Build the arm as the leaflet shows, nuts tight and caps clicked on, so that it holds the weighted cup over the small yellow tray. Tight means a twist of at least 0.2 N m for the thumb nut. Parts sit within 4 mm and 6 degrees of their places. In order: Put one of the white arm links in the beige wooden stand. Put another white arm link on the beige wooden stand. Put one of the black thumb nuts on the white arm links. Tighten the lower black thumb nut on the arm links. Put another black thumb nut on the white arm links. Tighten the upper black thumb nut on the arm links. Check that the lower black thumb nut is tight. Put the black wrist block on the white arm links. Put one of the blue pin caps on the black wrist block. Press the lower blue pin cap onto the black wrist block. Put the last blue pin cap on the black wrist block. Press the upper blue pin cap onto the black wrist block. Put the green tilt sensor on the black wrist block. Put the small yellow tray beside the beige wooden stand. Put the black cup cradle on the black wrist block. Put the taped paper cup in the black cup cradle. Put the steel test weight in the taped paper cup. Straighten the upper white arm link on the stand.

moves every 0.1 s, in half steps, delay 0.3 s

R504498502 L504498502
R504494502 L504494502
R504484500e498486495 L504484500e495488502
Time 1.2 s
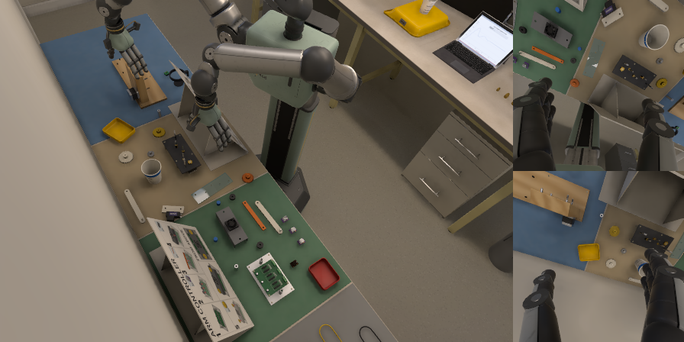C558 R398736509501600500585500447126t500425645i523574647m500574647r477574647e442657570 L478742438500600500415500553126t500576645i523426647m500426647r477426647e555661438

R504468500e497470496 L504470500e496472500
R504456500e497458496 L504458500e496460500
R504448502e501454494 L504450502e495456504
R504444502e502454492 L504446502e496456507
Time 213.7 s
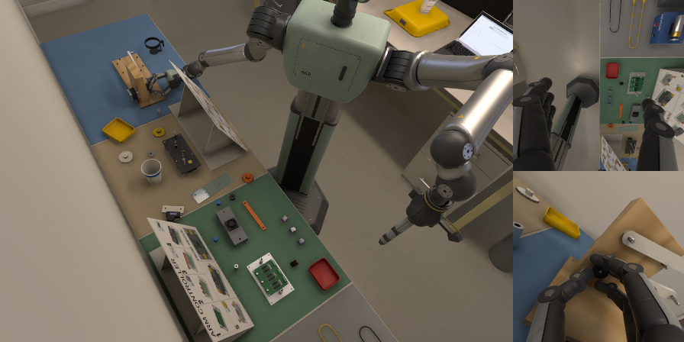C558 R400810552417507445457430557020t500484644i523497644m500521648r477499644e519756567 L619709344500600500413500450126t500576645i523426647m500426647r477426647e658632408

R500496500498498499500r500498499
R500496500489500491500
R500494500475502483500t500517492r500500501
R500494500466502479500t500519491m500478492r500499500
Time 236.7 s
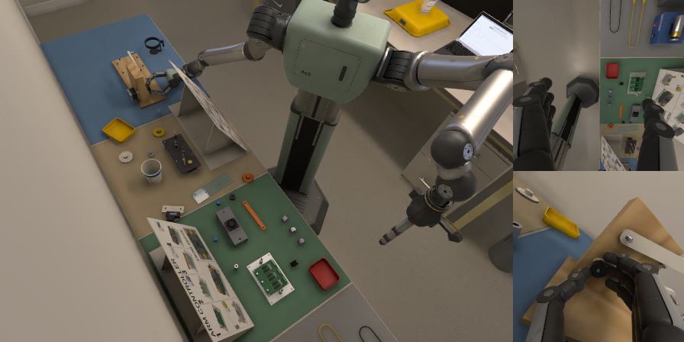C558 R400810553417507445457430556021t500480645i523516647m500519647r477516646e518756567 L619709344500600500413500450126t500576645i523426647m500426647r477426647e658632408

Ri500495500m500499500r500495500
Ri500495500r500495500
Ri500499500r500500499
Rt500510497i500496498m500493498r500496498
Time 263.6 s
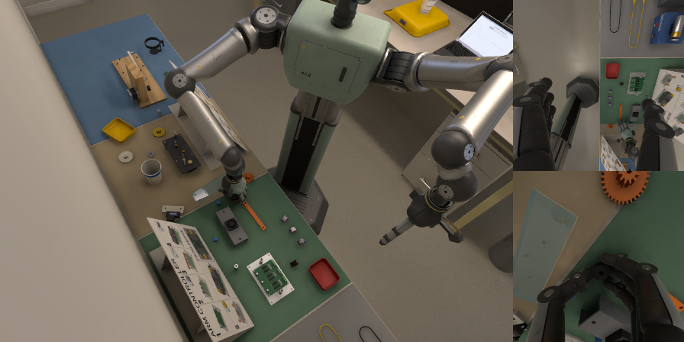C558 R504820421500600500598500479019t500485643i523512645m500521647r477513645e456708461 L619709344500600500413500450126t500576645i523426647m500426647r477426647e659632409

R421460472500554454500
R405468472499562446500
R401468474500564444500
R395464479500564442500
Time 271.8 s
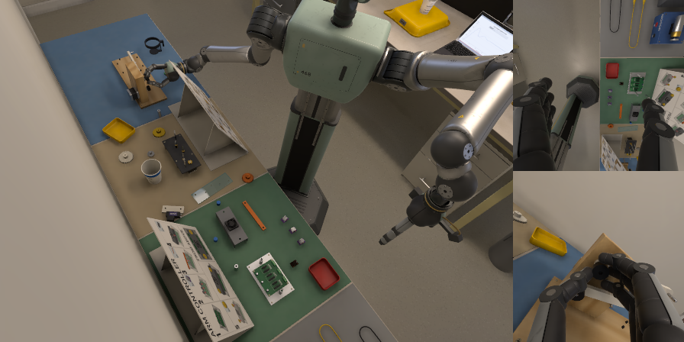C558 R401795552416496445464430561019t500484645i523509645m500521647r477509645e523759563 L619709344500600500413500450126t500576645i523426647m500426647r477426647e658632408

R502500501481500485500
R500498503463498469500
R500498503451498459500
R499498504446500456500
R499498504441502452500
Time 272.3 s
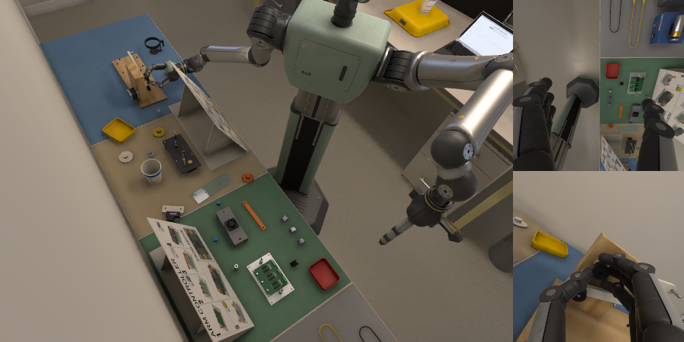C558 R401795552416497446459439567019t500484645i523509645m500521647r477509645e523759563 L619709344500600500413500450126t500576645i523426647m500426647r477426647e658632408

R498496506441502452500
R498496506443502453500
R500498507447502457500t500511496i500499500
R498498506468502473500
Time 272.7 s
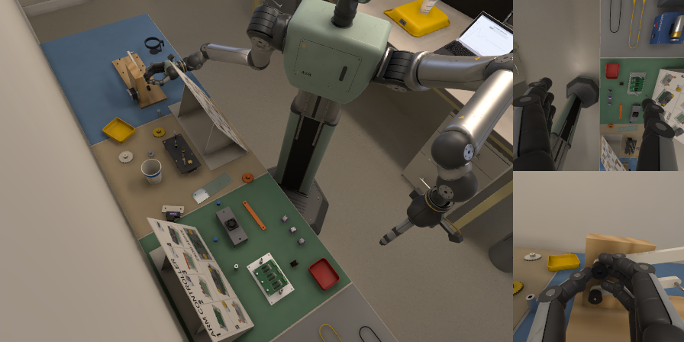C558 R401795552416503446446487583019t500483645i523509645m500520647r477509645e523761560 L619709344500600500413500450126t500576645i523426647m500426647r477426647e658632408

R498498506489502491500m500486495
hold
hold
R501500508t500506498m500493498
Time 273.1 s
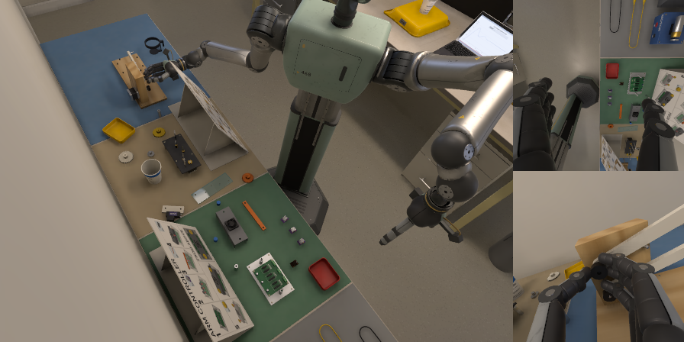C558 R401794552417508445448527581019t500482645i523509645m500519647r477509645e521762558 L619709344500600500413500450126t500576645i523426647m500426647r477426647e658632408

R503500510505500504500t500501500m500500501
R501500511515500509500t500499500i500501500m500501500r500501500
R499500512525500517500
R497500510533498523500t500500499i500502500m500501499r500502500
R497500510540496526500t500501499i500502500m500502500r500502500
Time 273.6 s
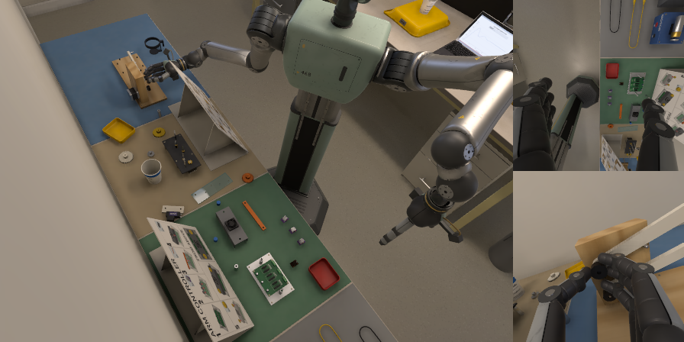C558 R401794553417507445448526581020t500481646i523508645m500519647r477509645e522762558 L619709344500600500413500450126t500576645i523426647m500426647r477426647e658632408

R497498510542496527500t500498499i500506501m500505500r500506501
R497498510542498527500t500496498i500512501m500508500r500512501
R497496510544498529500t500493498i500516502m500511500r500515502
R498496509544496529500t500490498i500517501m500512500r500516501
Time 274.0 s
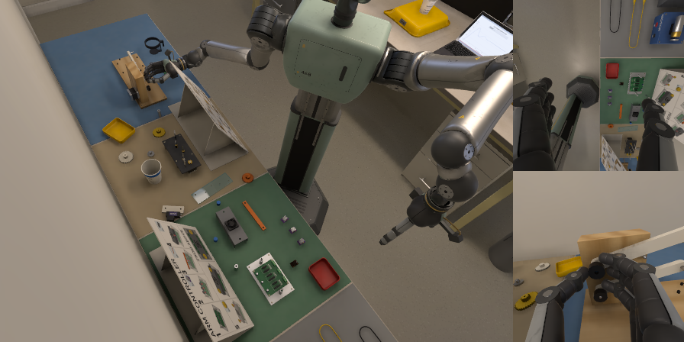C558 R401794554417507445445504583025t500477646i523510645m500520647r477510645e522761560 L619709344500600500413500450126t500576645i523426647m500426647r477426647e658632408

R498494506541496529500t500487498i500515501m500512500r500515501
R499492504541496529500t500487498i500513500m500511499r500513500
R500492503540496526500t500493500i500509500m500507500r500509500
R500492503538498526500t500498501m500502500
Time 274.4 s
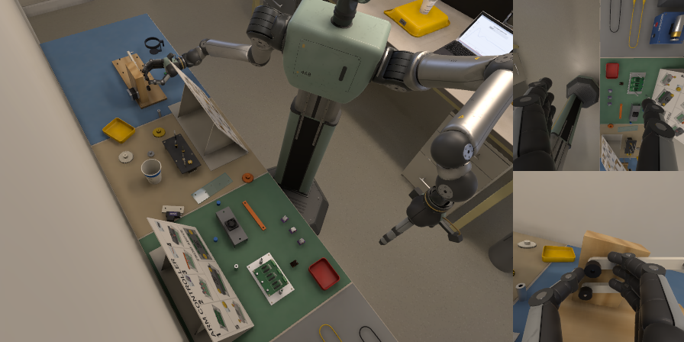C558 R400794555417508445447462576044t500469645i523525646m500530647r477525646e523758564 L619709344500600500413500450126t500576645i523426647m500426647r477426647e658632408

R503496500526498528500t500501501m500499500
R504498501513496525500m500498500
R502498504503496515500
R500500503501498506500
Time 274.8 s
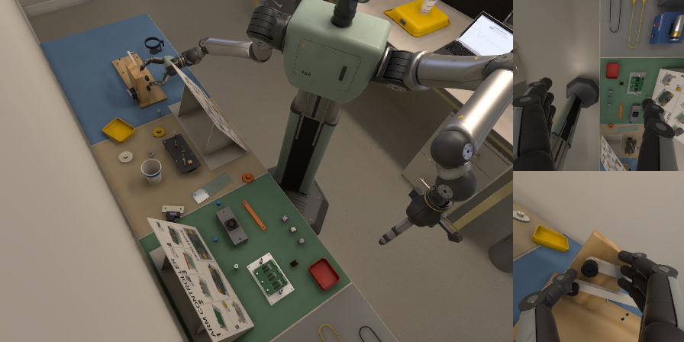C558 R399792556417507445456432559064t500459644i523537646m500540647r477537646e525756567 L619709344500600500413500450126t500576645i523426647m500426647r477426647e658632408

hold
hold
hold
hold
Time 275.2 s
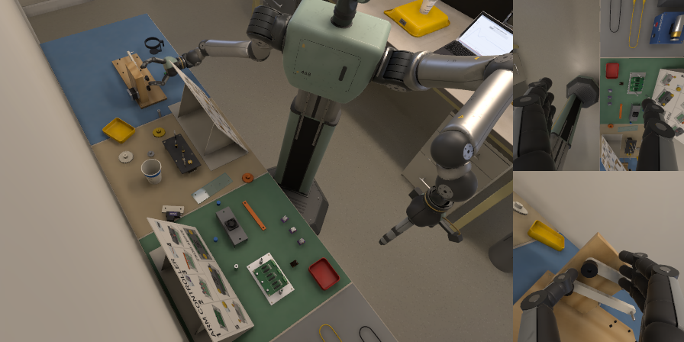C558 R400792555417500444464423553061t500460645i523538646m500539647r477538646e523756567 L619709344500600500413500450126t500576645i523426647m500426647r477426647e658632408

hold
R500496503
hold
R502498501
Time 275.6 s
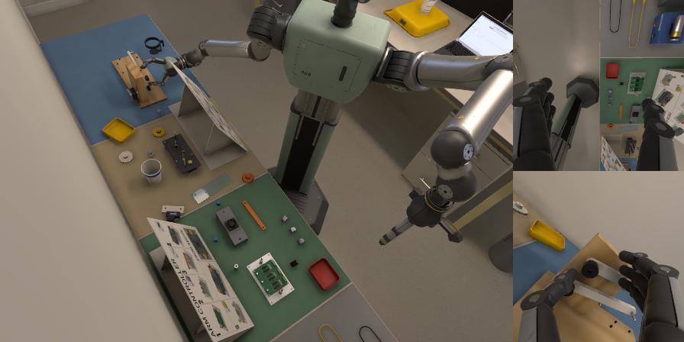C558 R400792555417500444464423553061t500460645i523538646m500538647r477538646e523756567 L619709344500600500413500450126t500576645i523426647m500426647r477426647e658632408

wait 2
R498490509
R495480514
R497474508
R503474500
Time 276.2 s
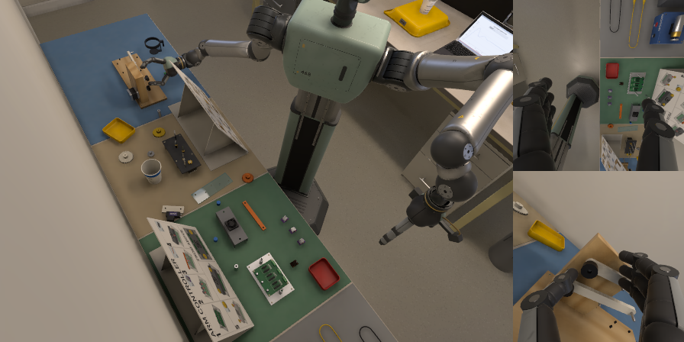C558 R400792555417500444464423553061t500460645i523538646m500538647r477538646e523756567 L619709344500600500413500450126t500576645i523426647m500426647r477426647e658632408

R504470498t500505500
R500468503t500508500
R493468512t500511500
R487474523t500513500
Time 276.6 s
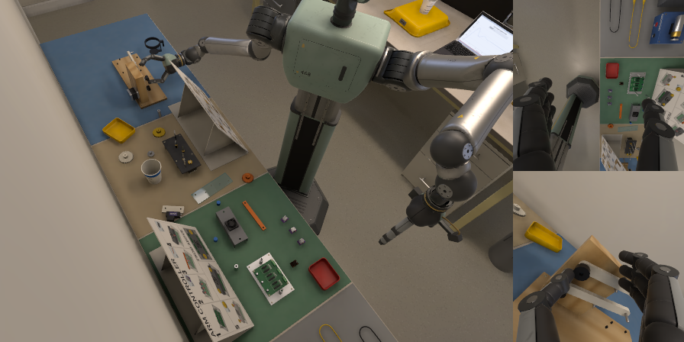C558 R399789556417501444463424553066t500455645i523538646m500538647r477538646e524755568 L619709344500600500413500450126t500576645i523426647m500426647r477426647e658632408

R482496529t500515500
R481520531t500514499
R481534531
R484538523t500502500
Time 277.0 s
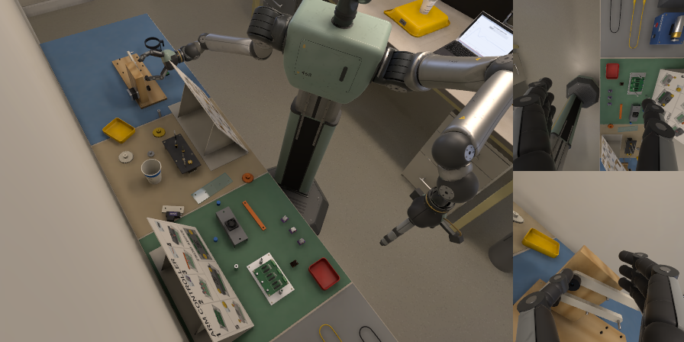C558 R399782556418500443463424553067t500454645i523538646m500538647r477538646e524754569 L620709344500600500413500450126t500576645i523426647m500426647r477426647e659632408

R491530511t500496501
R501526498t500494501
R510522490t500493500
R516516482t500493500
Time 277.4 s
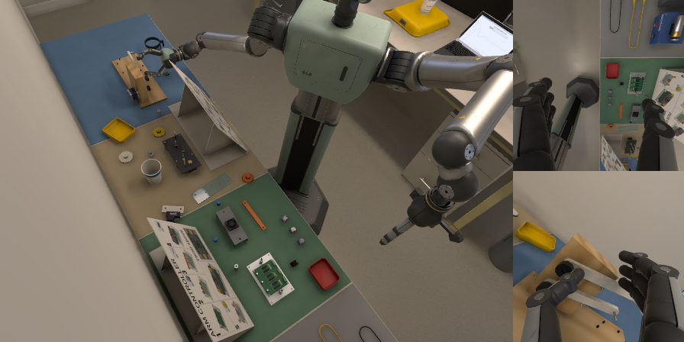C558 R396785561418500443463424554051t500470644i523538646m500538647r477538646e519753571 L619709344500600500413499450126t500576645i523426647m500426647r477426647e658632408

R516500482t500493500
R516482482t500493500
R513472483t500495500
R511470486t500499500
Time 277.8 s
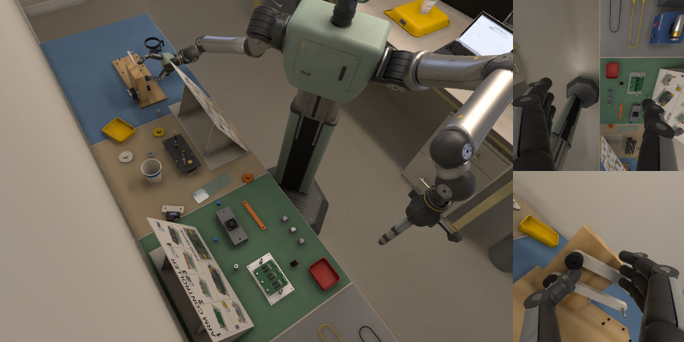C558 R396791560417500444464423553056t500465644i523538646m500538647r477538646e518754570 L619709344500600500413500450126t500576645i523426647m500426647r477426647e658632408

R508470493t500503500
R502470501t500507501
R495472514t500509501
R487476523t500511500
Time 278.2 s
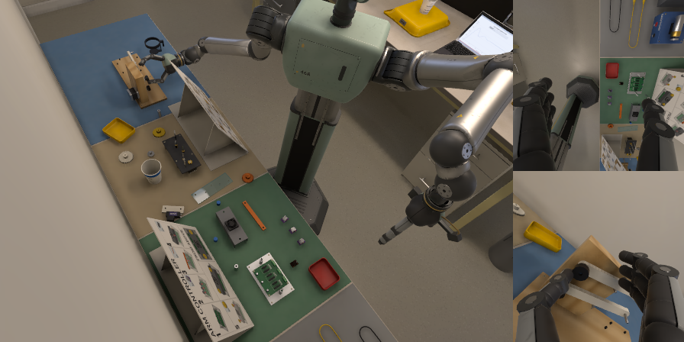C558 R399788556417501444463423553068t500453645i523538646m500538647r477538646e524755568 L619709344500600499413500450126t500576645i523426647m500426647r477426647e658632408

R484496528t500513500
R483518532t500514500
R484534531t500511499
R483540532
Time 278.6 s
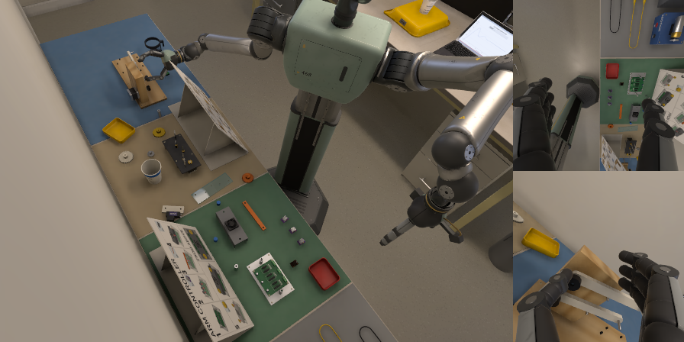C558 R399782556418500443463424553069t500452645i523538646m500538647r477538646e524754569 L620709344500600500413499450126t500576645i523426647m500426647r477426647e659632408

R489538517t500498500
R498532503t500494501
R507524490t500493501
R516516482t500493501
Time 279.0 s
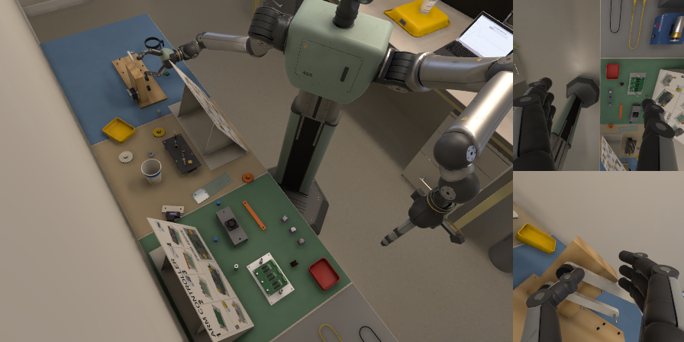C558 R396785561418499443463424554050t500470644i523538646m500538647r477538646e519753571 L620709344499600500413499450126t500576645i523426647m500426647r477426647e658632408

R519500482
R516480482t500494500
R512472484
R510470487
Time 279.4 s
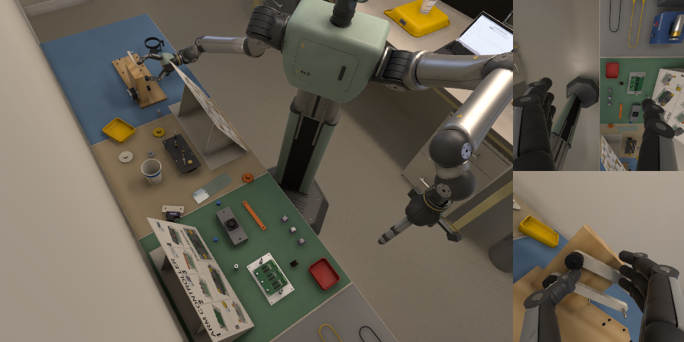C558 R395791560417500444464424553056t500465645i523538646m500538647r477538646e518754570 L618709345500600499413500450126t500576645i523426647m500426647r477426647e658632408

R506470495t500505500
R502470504t500507500
R495472514t500509500
R487476523t500511500
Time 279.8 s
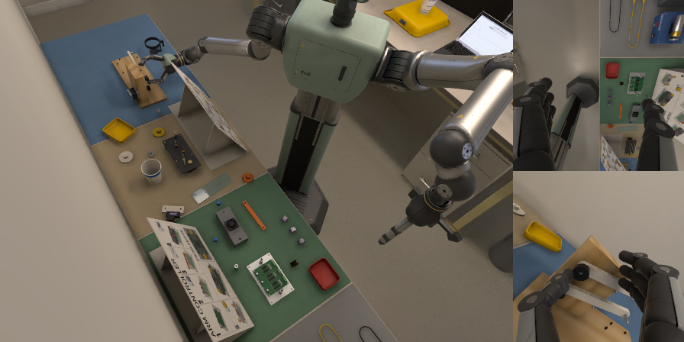C558 R399788556417501444463423553067t500453645i523538646m500538647r477538646e524755568 L619709344500600500413500450126t500576645i523426647m500426647r477426647e658632408

R484496531t500513499
R483520532t500513499
R483534532t500510499
R484540528
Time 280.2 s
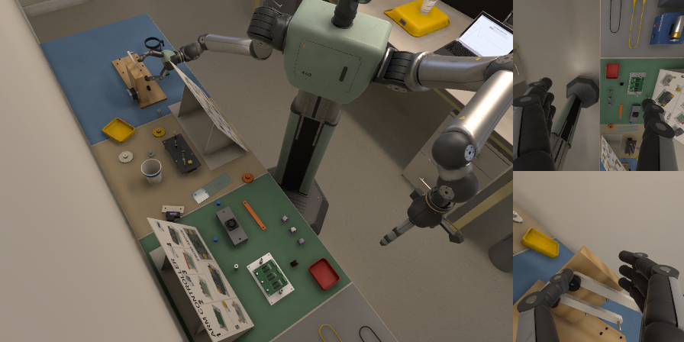C558 R398782556418500443463424553067t500454645i523538646m500538647r477538646e524754569 L620709344500600500413499450126t500576645i523426647m500426647r477426647e659632408

R492534514t500497501
R500530500t500494501
R510522490t500493501
R516516482t500492501
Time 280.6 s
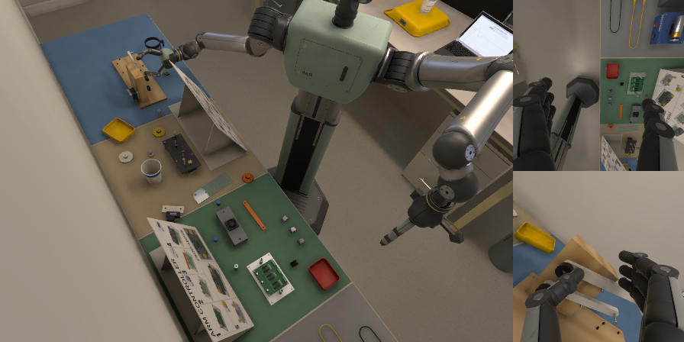C558 R395786561417500444464424554051t500470643i523538646m500538647r477538646e519753571 L619709344500600500413499450126t500576645i523426647m500426647r477426647e658632408

R518500483t500493501
R515484484t500493501
R509480489t500495500
hold
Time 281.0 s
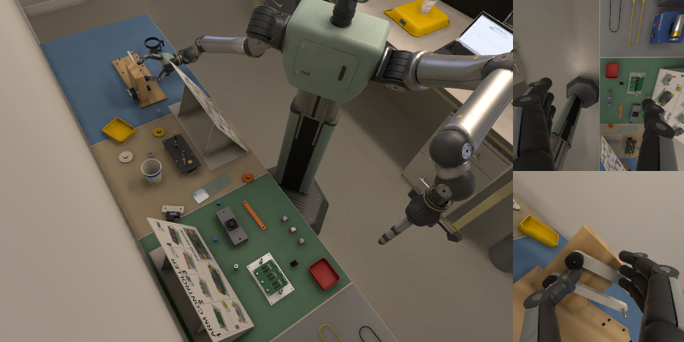C558 R395791560417500444464424553055t500466644i523538646m500538647r477538646e518754570 L618709344500600500413500450126t500576645i523426647m500426647r477426647e658632408

Rt500502500
Rt500505500
Rt500507500
Rt500508500
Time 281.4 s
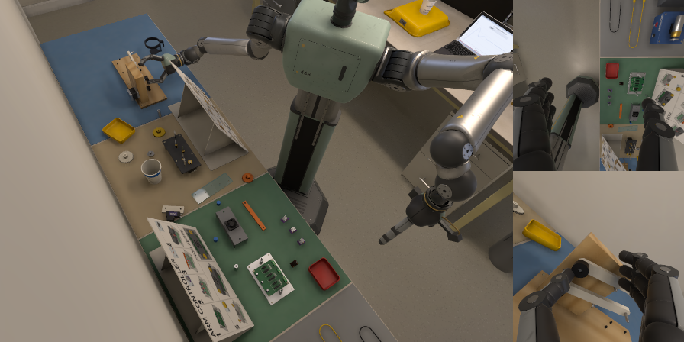C558 R398790557417501444463423553066t500455645i523538646m500538647r477538646e522755569 L619709344500600500413500450126t500576645i523426647m500426647r477426647e658632408

Rt500509500
Rt500510499
Rt500511499
Rt500512499
R503492502t500512499
R506488499t500513499
R505486496t500514499
R505484496t500515499
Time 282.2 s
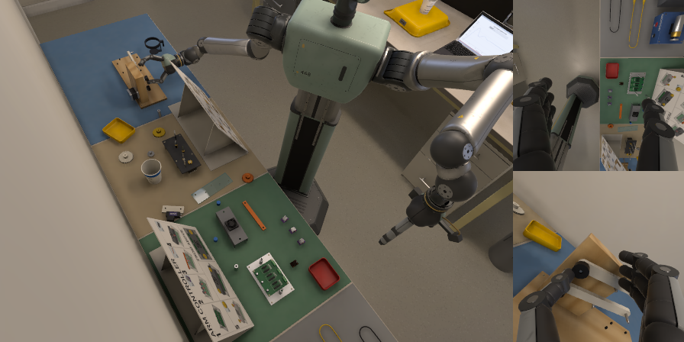C558 R398790557418501443463423553065t500455645i523538646m500538647r477538646e522755569 L619709344500600500413500450126t500576645i523426647m500426647r477426647e658632408

R506482499t500516499
R502480504t500516498
R500480507t500517498
R497484510t500517498
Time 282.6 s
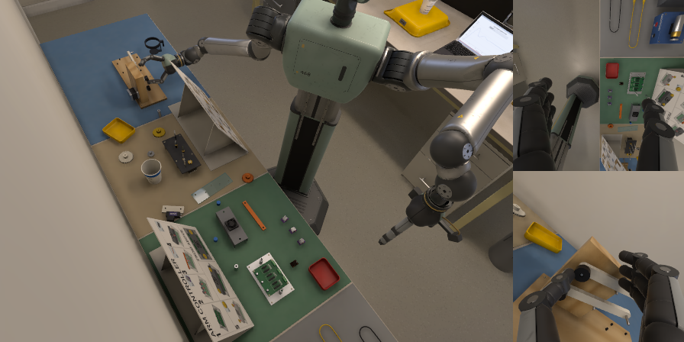C558 R399789555418501443463423553065t500456645i523538646m500538647r477538646e524755568 L619709344500600500413500450126t500576645i523426647m500426647r477426647e658632408

R496486512t500517498
R493490515t500516498
R492496517t500509499
R495498514t500503499
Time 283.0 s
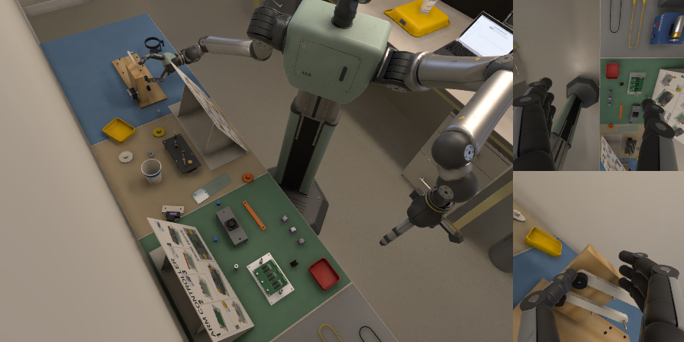C558 R399785554418500443463424553062t500459645i523538646m500538647r477538646e525755568 L619709344500600500413500450126t500576645i523426647m500426647r477426647e659632408

R495496509t500497500
R498490506t500490501
R498492506t500489502
R500500507
